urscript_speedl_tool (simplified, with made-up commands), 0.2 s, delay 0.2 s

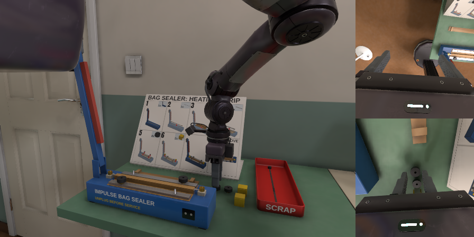R 118 305 631, 1 100 -1, 36 0 93, 33. L -387 -60 804, 0 100 0, 94 0 -34, 110. Base. Camera 341, 0 18 98, 100 0 0

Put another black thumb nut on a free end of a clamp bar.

right: speedl(in_tool([0.004, 0.002, 0.005, 0.00, 0.00, 0.00]), a=5)
right: rq_move(178)
left: speedl(in_tool([0.000, 0.000, 0.000, 0.00, 0.00, 0.00]), a=5)
left: rq_move(0)
set_base([0.000, 0.000, 0.00])
